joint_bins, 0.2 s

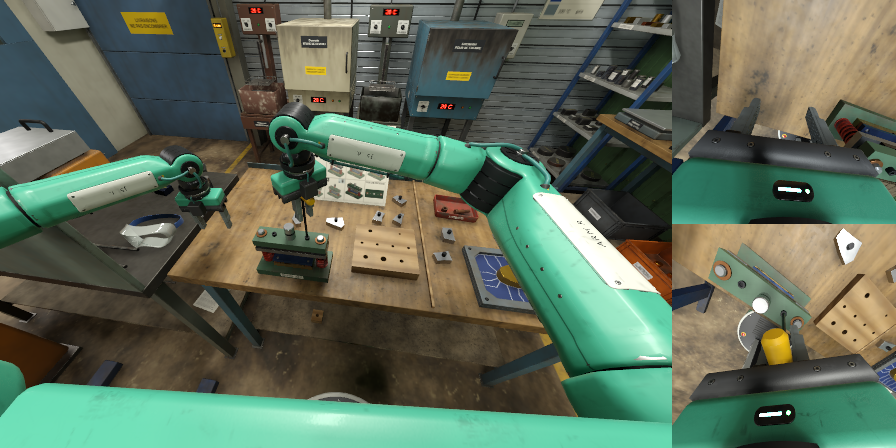R joints 91 4 -81 88 -90 99 -137, 533 104 231, -1 0 -100, 65 -76 -1, 19. L joints 89 62 -96 97 -91 83 -140, 593 397 115, 0 0 -100, 8 -100 0, 68. Torso joints 676. Base. Head 3 46. Camera 137 7 608, 69 3 -72, 5 -100 0

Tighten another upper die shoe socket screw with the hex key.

127 128 127 128 127 127 128 25 128 128 128 128 128 128 128 157 128 128 128 128 128 128
